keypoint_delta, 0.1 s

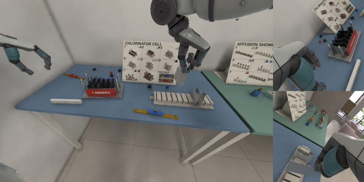R 228 195 379, 7 100 -2, 98 -7 -19, 0, tips 21 52 152, 25 67 154, 9 56 78. L -506 217 432, 0 100 0, -60 0 -80, 50, tips 22 -23 153, 30 -93 154, 6 -93 154. Camera 423, 0 65 76, 100 0 0

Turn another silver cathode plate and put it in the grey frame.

R476497506499500501500500508t505531486i506471485m500500500 L499500500498500496503500503t500500500i500501500m500500500
